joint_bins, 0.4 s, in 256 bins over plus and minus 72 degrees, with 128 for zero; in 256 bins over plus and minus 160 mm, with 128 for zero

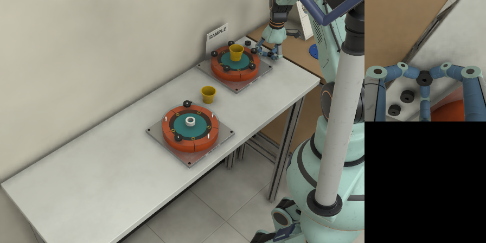R joints 44 49 84 8 42 -140, 400 -403 841, 0 0 -100, -1 100 0, 21, tips 0 -19 131, 15 8 132, -17 9 132. Torso joints 288. Base. Camera -186 945 1932, 42 -55 -72, -79 -61 1

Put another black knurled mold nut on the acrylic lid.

128 127 129 128 128 128 11 128 128 128 128 128 128 128 128 128 128 128 128 128
